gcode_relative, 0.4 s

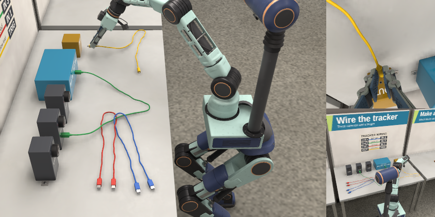R 609 -377 928, 54 0 -84, -1 100 0, 13. Base. Camera 365 1360 1988, -4 -76 -65, -100 4 2

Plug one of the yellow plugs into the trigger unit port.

G91 G1 X20.6 Y-9.5 Z-0.1 A0.0 B0.0 C0.0 S0.1
